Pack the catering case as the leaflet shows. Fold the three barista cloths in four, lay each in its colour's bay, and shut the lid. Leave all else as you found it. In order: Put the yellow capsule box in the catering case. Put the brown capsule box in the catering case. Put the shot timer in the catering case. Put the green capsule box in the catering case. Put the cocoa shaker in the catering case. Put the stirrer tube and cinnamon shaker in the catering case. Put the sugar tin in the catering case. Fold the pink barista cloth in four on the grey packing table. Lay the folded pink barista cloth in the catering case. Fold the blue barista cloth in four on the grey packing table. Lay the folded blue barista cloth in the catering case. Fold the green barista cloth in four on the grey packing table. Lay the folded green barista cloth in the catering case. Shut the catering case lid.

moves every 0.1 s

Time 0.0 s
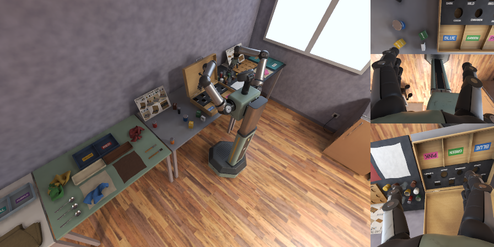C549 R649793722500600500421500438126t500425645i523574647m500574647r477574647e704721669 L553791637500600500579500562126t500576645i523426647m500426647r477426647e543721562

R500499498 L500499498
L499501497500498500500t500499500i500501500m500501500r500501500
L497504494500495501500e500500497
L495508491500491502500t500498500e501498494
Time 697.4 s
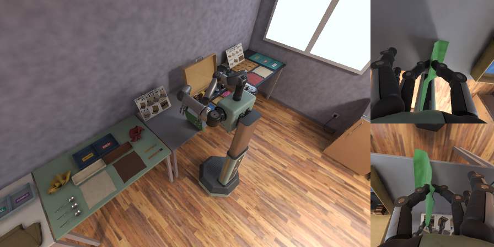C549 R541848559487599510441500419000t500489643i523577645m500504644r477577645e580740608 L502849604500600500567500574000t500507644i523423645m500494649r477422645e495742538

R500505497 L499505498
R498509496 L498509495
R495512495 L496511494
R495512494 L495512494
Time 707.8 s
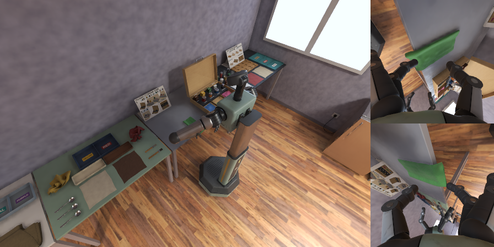C549 R575877573430569517539557428061t500460645i523602629m500538647r477602629e666799620 L526870547488576564458437566061t500540645i523397629m500462647r477397629e480783453

R503511496514494507500e510524477 L518517480514500503500e521534490
R503513496515494507500t500497500m500503500e510523476 L520521480515500504500t500503500m500497500
R503515496515494507500e509522476 L520523482516500504500
R502515496515494507500t500497500m500503500e508519476 L518524487516500504500t500503500m500497500
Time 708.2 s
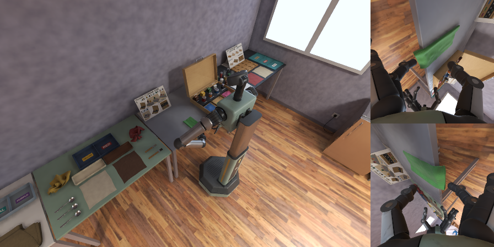C549 R576882572421557523538575446066t500457645i523602629m500541647r477602629e670809610 L533879539484560578461423551066t500542645i523397629m500459647r477397629e489798450

R501516497515494507500e507517477 L514523492515500504500
R500517497513496507500t500497500m500503500e503517478 L510522497513500504500t500503500m500497500e527528499
R500517497510498507500e499518477 L508521501511501505500m500498500e528526495
R498517496509499508500t500497500m500503500e498519474 L507520503509500507500t500503500m500497500e528525498
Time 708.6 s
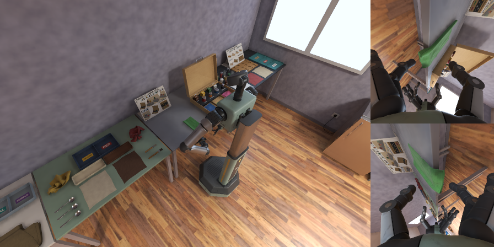C549 R576889571414543528532587464071t500455645i523602629m500544647r477602629e671817600 L537889538482543589467412535071t500545645i523397629m500456647r477397629e501810450

R496517496509500508500m500502500e498519470 L505520503508500508500m500498500e529524503
R495517496508501507500t500497500m500503500e496519469 L505520503508500507500t500503500m500497500e530523502
R494519495508501507500m500502500e492519468 L505521504508500507500m500498500e534523501
R494518495508500507500t500497500m500502500e492518467 L505520504508500507500t500503500m500498500e535521501
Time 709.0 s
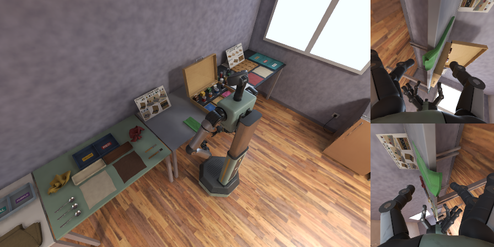C549 R573897570410529533521595476076t500453645i523602629m500546647r477602629e669826587 L539897540477529593478405524076t500547645i523397629m500454647r477397629e515821451

R494515495507500506500t500498500e494514468 L503517503507500506500e533518503
R495512496505500504500e495511472 L503514501505500505500e528513504
R496509497504500503500m500501500e496507479 L503509501503500504500m500499500e521509502
R498506498 L502505501
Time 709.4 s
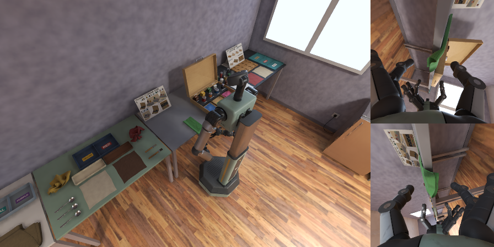C549 R571903568408519535514598484079t500451645i523602629m500547647r477602629e667830574 L540903541476519595486402515079t500549645i523397629m500453647r477397629e527827452

L501502500
R500500500
hold
hold
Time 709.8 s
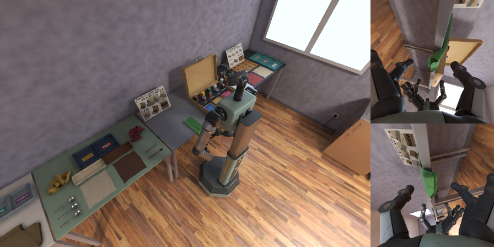C549 R570903568408519535514598484079t500451645i523602629m500547647r477602629e667831574 L541904541476519595486402516079t500549645i523397629m500452647r477397629e528827452

hold
hold
R500500500 L500500501501499500500
hold
hold
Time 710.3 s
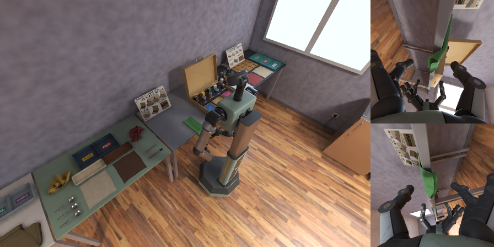C549 R570903568408519535514598484079t500451645i523602629m500547647r477602629e667831574 L540904541475518595486402515079t500549645i523397629m500452647r477397629e529828453

R501500500
hold
R500500500 L501500500
R497499501 L500499503
R493499502m500499500 L499498507m500501500e498499498
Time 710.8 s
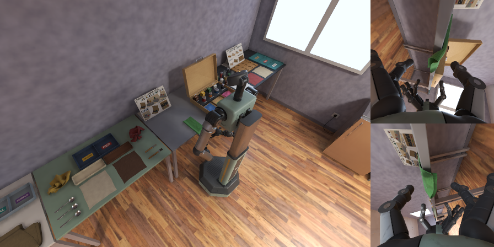C549 R570904568408519535514598484079t500451645i523602629m500548647r477602629e666831574 L540904542475518595486402515079t500549645i523397629m500452647r477397629e528828453

R487499503 L498496511t500499500e498498497
R482498504t500501500 L498495514e499498498
R481498505t500503500i500500501m500496500r500500501 L496496516t500497500i500501501m500505500r500501500e498499501
R483498505t500501500m500499500 L496497515t500500499i500501500m500501500r500501500
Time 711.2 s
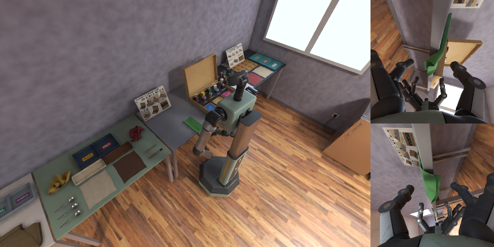C549 R563903570408519535514598484078t500451645i523603629m500546647r477603629e662832574 L539903548475518595486402515077t500549645i523397629m500454647r477398629e528828452

R485498506t500502500m500497500 L496497513t500499500m500503500
R487498506t500506500i500496504m500491500r500496504 L497498511t500495500i500502501m500508500r500502502
R487499507t500501500i500499500m500500499r500500499 L496498511t500499500i500498499m500499500r500499499
R487500507t500502500i500499500m500496500r500499500 L495498511m500499500
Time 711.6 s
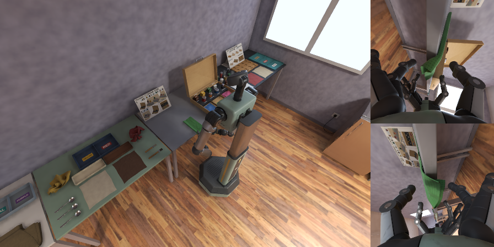C549 R556903573408519535514598484068t500455645i523601631m500541647r477601631e659832576 L537902553475518595486402515069t500546645i523399630m500459647r477399630e527828455

R488500507t500499500i500502498m500504500r500502498 L495499510t500501500
R490500508t500501500m500501500 L496499508t500499500m500499500
R494500506 L497499505
R498499502m500498500 L499498502t500499500m500501500
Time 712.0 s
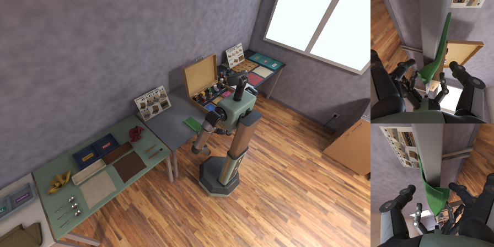C549 R552903576408519535514598484071t500455645i523603629m500543647r477603629e656832576 L535902557475518595486402515072t500546645i523397629m500456647r477398629e525828457

R500497500t500504500m500496500 L501498500t500496500m500503500
R501496499i500499501m500494500r500499501 L501497499t500496500i500501501m500507500r500500501
R502495498t500501500i500500501m500499500r500500501 L501497499t500499500i500501500m500501500
R502495498t500503500m500497500 L501497499t500498500m500503500
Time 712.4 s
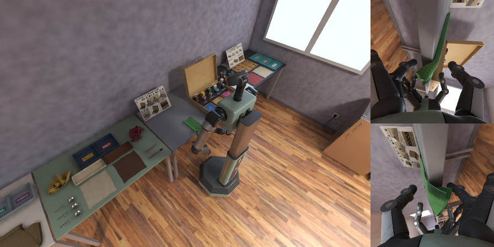C549 R552902576408519535514598484064t500458645i523603629m500539647r477603629e657832577 L535901557475518595486402515065t500543645i523398630m500460647r477397629e525828456

R503495497t500505500m500495500 L502497499t500495500m500504500r500501500
R504496495t500506500m500494500 L503497498t500494500i500499499m500505500
R505497494t500508500m500491500 L503497498t500491500m500505500
R505497495t500510500i500501499m500494500r500501499 L502498498t500495500i500499500m500506500
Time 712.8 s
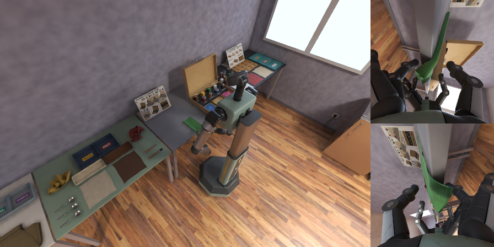C549 R553900574408519535514598484054t500462645i523601630m500534647r477601630e658831578 L535900557475518595486402515057t500539645i523398629m500464647r477401632e524827456

R504497496t500512500m500495500 L502498498t500493500m500505500
R504497497t500511500m500494500 L502498498t500494500m500506500
R504497497 L501497499t500492500m500508500
R503498497t500506500m500494500 L501497499t500490500m500510500
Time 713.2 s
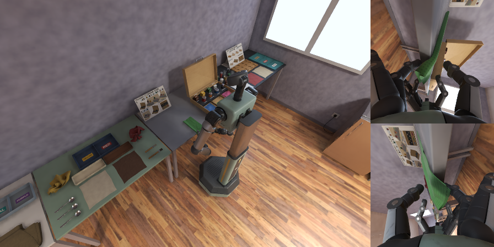C549 R554899573408519535514598484036t500474645i523601631m500527647r477601631e660831578 L536899556475518595486402515044t500532645i523397629m500470647r477402633e524827455

R502498498t500506500m500495500 L502497499t500488500m500511500
R502498498t500506500m500495500 L502498498t500495499m500507498r500496496
R502499499m500495500 Lt500499500m500501500
Rm500495500 Lt500498500m500502500
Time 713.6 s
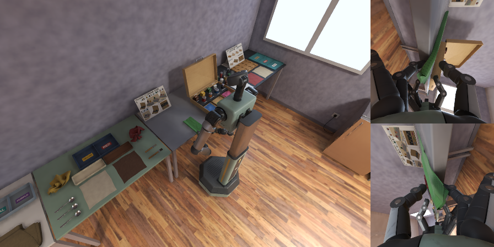C549 R555899572408519535514598484024t500480645i523601631m500521647r477601631e660831578 L536899556475518595486402515026t500524645i523397629m500480646r477402633e524827455

Rt500505498i500501499m500493498r500501499 L501499500t500498500m500502500
Rt500501500i500502498m500499500r500502498 L502499499t500491497i500502502m500512496r500497498
R500499499m500499500 Lt500498500i500501500m500502500r500495496
Rt500506498i500501499m500491497r500501499 Lt500498500m500501500
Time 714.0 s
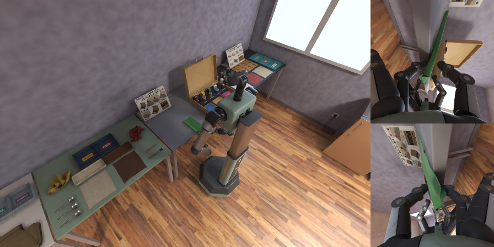C549 R555899572408519535514598484018t500482645i523600631m500517646r477600631e660831578 L537898556475518595486402515015t500519644i523398630m500486644r477400632e524827454

Rt500500501i500502498m500500501r500502498 Lt500492498i500501501m500510497r500499499
Rt500502499m500497499 Lt500499501i500497497m500499501r500499498
Rt500498501i500504496m500503502r500504497 Lt500496499i500497497m500505499r500499499
Lt500503502i500496496m500493503r500497497
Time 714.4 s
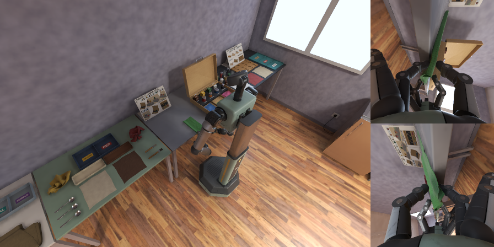C549 R555899572408519535514598484013t500484644i523600632m500514646r477600631e660831578 L537898556475518595486402515011t500517644i523401632m500488645r477401632e524827454

Rr500503497 Lt500502501i500497498
Rr500501499 Li500498498
Li500496496r500496496
Li500498498
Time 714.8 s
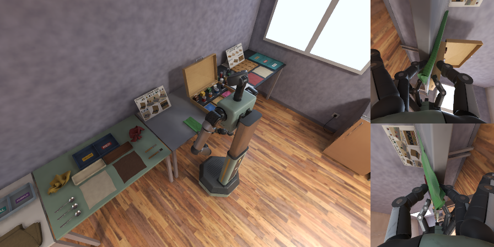C549 R555899572408519535514598484016t500483645i523600632m500516647r477603629e660831578 L537898556475518595486402515017t500518645i523400631m500483647r477400632e524827454

Rt500502500i500503497m500497500 Lt500498500i500498498m500503500r500497497
Rt500502499i500502498m500496498 Lt500499499m500503499
Rt500509497i500501499m500486495r500496503 Lt500493498i500502502m500511496r500499499
Rt500503500i500503497m500498500r500499500 Lt500499500i500499500m500502500r500497497
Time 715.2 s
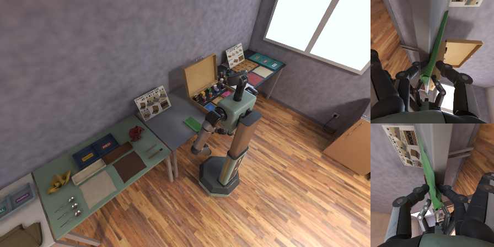C549 R555899572408519535514598484005t500487644i523599633m500508644r477601630e660831578 L537898556475518595486402515009t500515644i523398630m500489645r477401632e524827454

Rt500505498i500502498m500493497r500499501 Lt500498499m500503499r500497497
Rt500509496i500499501m500487494r500496504 Lt500492497i500503503m500511495r500499499
Rt500512495i500496503m500482491r500494504 Lt500485494i500506505m500522489r500502502
Rt500516493i500495504m500477488r500494505 Lt500482492i500508506m500525486r500505504
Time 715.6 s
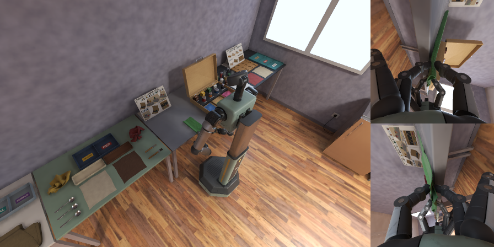C549 R555899572408519535514598484000t500489643i523596635m500506644r477596634e660831578 L537898556475518595486402515000t500512643i523402634m500494643r477403634e524827454

Rt500517492i500494504m500476487r500494505 Li500508506m500522488r500506504
Ri500493505m500476486r500493504 Lt500484492i500505504r500506504
Rr500493505 Li500502501m500523487r500505504
Ri500494504m500475486r500493504 Lr500507504
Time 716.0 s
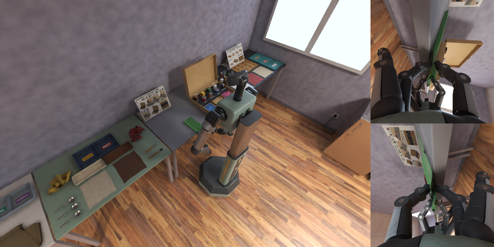C549 R555899572408519535514598484000t500489643i523589640m500506644r477589639e660831578 L537898556475518595486402515000t500511643i523412641m500494643r477410639e524827454

Ri500496502r500493504 Lr500507504
Ri500498501r500493504 Li500498499r500504502
Ri500498501r500493504 Lr500504502
Ri500497502r500494503 Lr500505502
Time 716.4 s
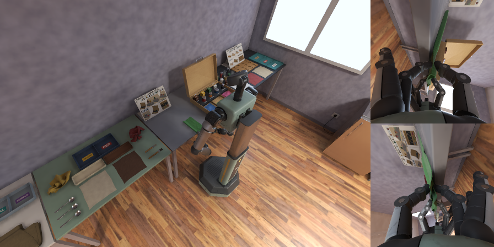C549 R555899572408519535514598484000t500489643i523586642m500506644r477582643e660831578 L537898556475518595486402515000t500511643i523413641m500494643r477416642e524827454

hold
Rt500518491 Lr500504502
Rr500498501 Lr500503501
Ri500501499
hold
Ri500501499
Ri500498501
Ri500497501
hold
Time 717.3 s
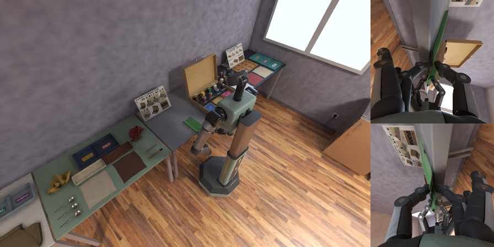C549 R555899572408519535514598484000t500489643i523581644m500506644r477578645e660831578 L537898556475518595486402515000t500511643i523411640m500494643r477422645e524827454

Ri500498501
Ri500497501
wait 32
R501496500499500499500 L500497499498500499500
R502493500497500498500 L500494500497500498500
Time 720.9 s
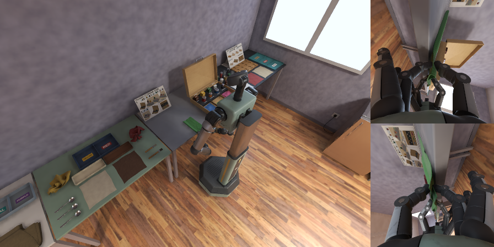C549 R555898572408520534515597483000t500489643i523578645m500506644r477578645e661831579 L536898556475520595485403517000t500511643i523411640m500494643r477422645e523826454

R502490500495500496500 L500491500495500496500
R501488500494500495500 L500488499494500494500
R500485501494500494500 L500484499494500494500
R501483501494500494500 L500483500494500495500
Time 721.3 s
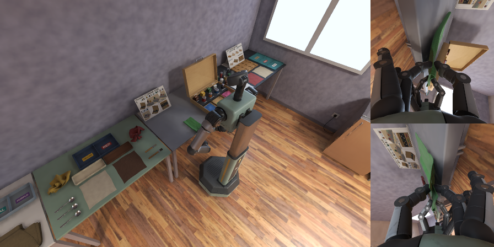C549 R555893573411531532523594474000t500489643i523578645m500506644r477578645e665827586 L536892556477530593477406525000t500511643i523411640m500494643r477422645e516822451

R500481501493500494500 L500482500493500494500
R500481501493500494500 L500482500492500493500
R499479501492500494500e506486521 L499479501492501493500
R498477502491500493500 L498477502492501493500
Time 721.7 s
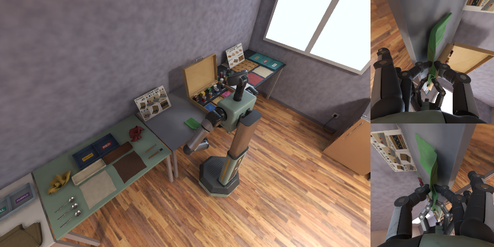C549 R555884573414543528532587464000t500489643i523578645m500506644r477578645e668822594 L536884556481543588467413536000t500511643i523411640m500494643r477422645e507814447

R497475504491499492500 L497476504492500493500e478481499
R497473506492499493500 L497474506492500493500
R495472507492500493500 L496473508491500492500
R494473507491500492500 L494472508491500492500
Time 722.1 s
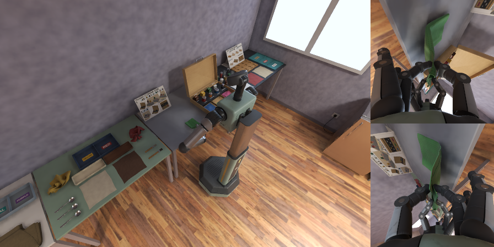C549 R553873576420556522542578453000t500489643i523578645m500506644r477578645e670815604 L534874559487556582457422546000t500511643i523411640m500494643r477422645e498806447

R493472508491500492500 L493471509492500492500
R493472508491500493500 L493471509492501492500
R493473509491499493500 L494473509491501492500
R493474510491499493500e488471531 L494475509491500493500
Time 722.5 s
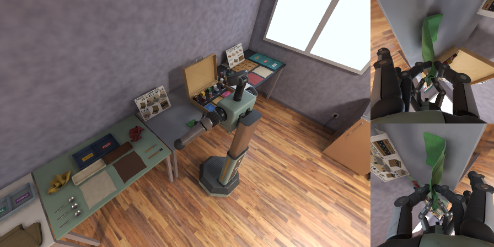C549 R549861579427567513550566444000t500489643i523578645m500506644r477578645e669806614 L531862563494567574449435556000t500511643i523411640m500494643r477422645e489796448

R493475511491500493500e479467534 L493475510491500493500
R493476512492500492500e471465532 L493474511492501493500
R492475512491499492500e468468527 L491473512492501492500
R491473513491499492500 L490473514491500492500m500523487
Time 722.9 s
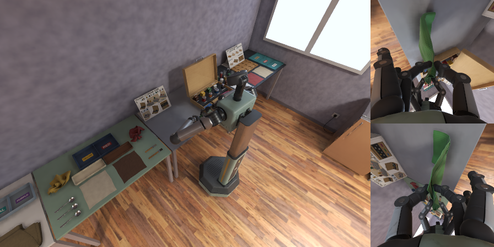C549 R545851585434575504556553437000t500489643i523578645m500507644r477578645e659792627 L527850568502575566443447563000t500511643i523411640m500494643r477422645e480786456

R492473516491500491500 L490473515490500492500
R491472519490500491500 L490471518490500492500
R490472518490500491500 L490471518490500492500
R489472517491500491500 L490472517490500492500e491479535
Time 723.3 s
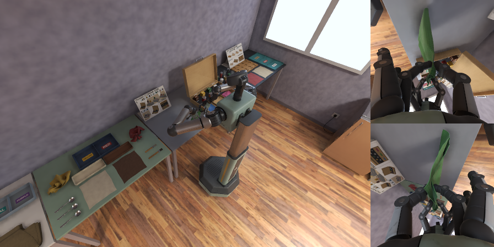C549 R541839593444583494562537431000t500489643i523578645m500507645r477578645e648781633 L522839575511583555437463568000t500511643i523411640m500494643r477422645e475779471

R490473515491500491500 L489473515490500492500
R491474514491500492500m500474485 L490474514491501493500
R492475514493499493500 L492475514492501494500
R492476513495499495500 L493476515494500495500
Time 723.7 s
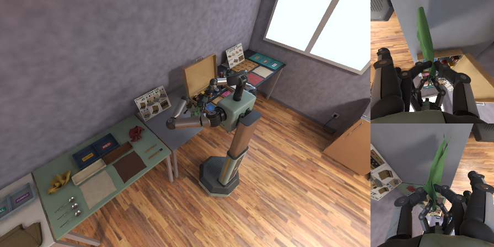C549 R537828599454587484566522428000t500489643i523578645m500507645r477578645e639772636 L518828582521587545434478572000t500511643i523411640m500494643r477422645e472771483

R492478514495500496500e487479504 L493478515495500496500e499483522
R492479515495500496500e487473504 L493479515495500496500e498477521
R492478515496500496500e487471504 L493479514495500496500e499475519
R493478513496500496500e487471502 L492479513496500496500e499475518
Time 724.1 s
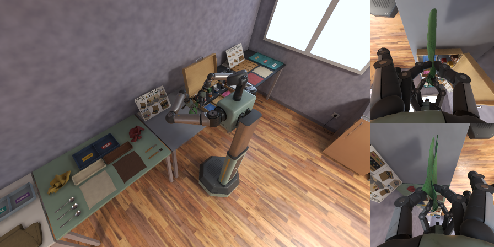C549 R533819605459589478566512426000t500489643i523578645m500507645r477578645e634761637 L514819588526589538433488574000t500511643i523411640m500494643r477422645e472762491

R493478513495500496500e487471501 L493479512496500496500e500475517
R493479514495500496500e487472500 L493479512495500496500e503475518
R495483513496500496500e488475499 L494482511496500497500e503476517
R497486510497500497500e490478498 L495486510497500497500e503478513
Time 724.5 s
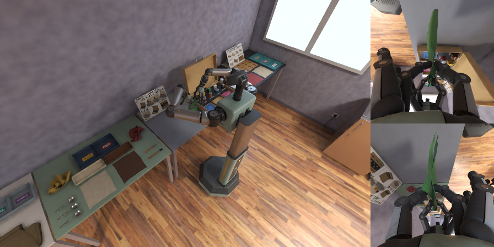C549 R530811611465589472567503426000t500489643i523578645m500507645r477578645e629749637 L511811593531589533433497574000t500511643i523411640m500494643r477422645e472751498

R498490506498500498500e492485498 L496490507497500498500e503484512
R498491504498500498500 L497491505498500499500e503487510
R500496502 Le502494506
L500498500
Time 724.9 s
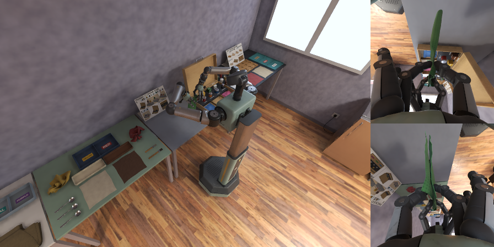C549 R529808613467589470567500426000t500489643i523578645m500507645r477578645e627744637 L510809595533589530433500574000t500511643i523411640m500494643r477422645e473745501

hold
hold
hold
hold
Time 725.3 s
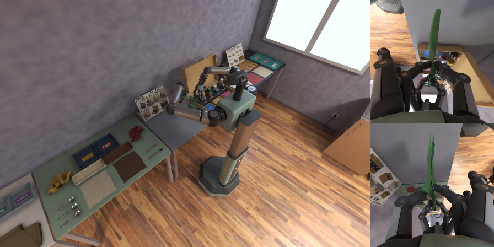C549 R529808613467589470567500426000t500489643i523578645m500507645r477578645e627744637 L510808596533589530433500574000t500511643i523411640m500494643r477422645e473745501

hold
hold
hold
hold
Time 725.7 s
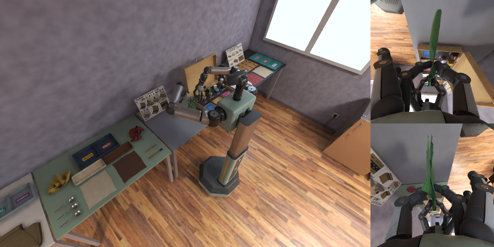C549 R529808613467589470567500426000t500489643i523578645m500507645r477578645e627744637 L510808596533589530433500574000t500511643i523411640m500494643r477422645e473745501

hold
hold
hold
hold
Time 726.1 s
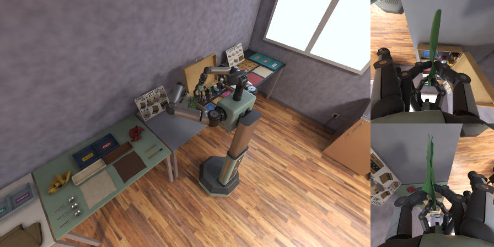C549 R529808613467589470567500426000t500489643i523578645m500507645r477578645e627744637 L510808596533589530433500574000t500511643i523411640m500494643r477422645e473745501

hold
hold
hold
hold
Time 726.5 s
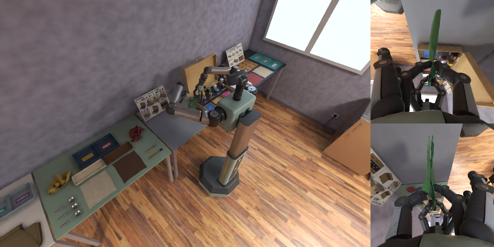C549 R529808613467589470567500426000t500489643i523578645m500507645r477578645e627744637 L510808596533589530433500574000t500511643i523411640m500494643r477422645e473745501

hold
hold
hold
hold
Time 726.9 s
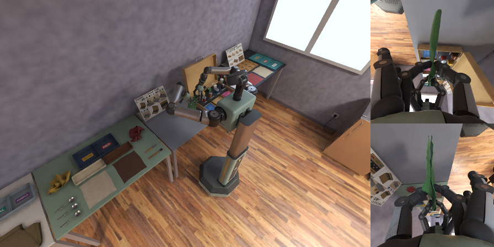C549 R529808613467589470567500426000t500489643i523578645m500507645r477578645e627744637 L510808596533589530433500574000t500511643i523411640m500494643r477422645e473745501

hold
hold
B500497500
B501491500
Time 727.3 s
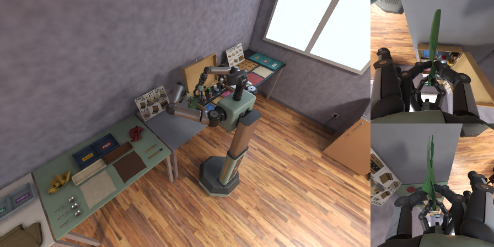C549 R529808613467589470567500426000t500489643i523578645m500507645r477578645e627744637 L510809596533589531433500574000t500511643i523411640m500494643r477422645e473745501

B502483501
R504499502 B503476501
B504468502
B505460502
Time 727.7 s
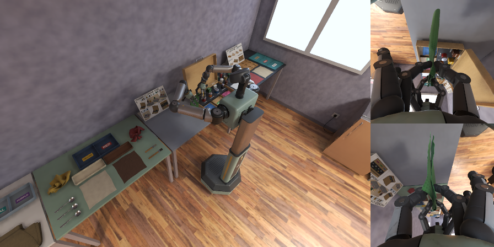C549 R537808622467589470567500426000t500489643i523578645m500507645r477578645e634744644 L518809604533589531433500574000t500511643i523411640m500494643r477422645e480745509

B505454502
L502499499 B506448502
B506444503
B507440503
